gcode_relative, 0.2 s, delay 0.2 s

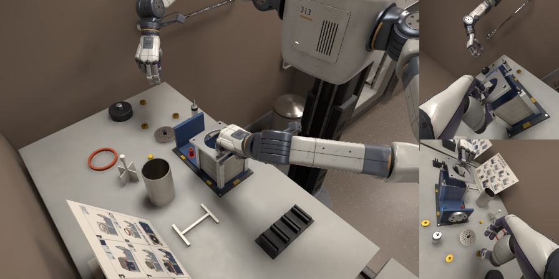R 459 -378 1098, 0 0 -100, 75 66 0, 28, tips 15 25 124, 23 69 125, 6 68 125, -10 41 66, -21 39 59. L 495 11 1050, -2 -30 -95, 6 95 -30, 1, tips 18 -36 102, 17 -62 111, 6 -43 63, -9 -41 57, -20 -38 54. Base. Camera 907 404 1678, -46 -53 -71, -73 68 -3

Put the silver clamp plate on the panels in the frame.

T1 G91 G1 X0.0 Y0.0 Z0.0 A0.0 B0.0 C0.0 S28.4
T2 G91 G1 X-3.2 Y-1.3 Z-4.5 A-0.1 B0.0 C-0.2 S0.0
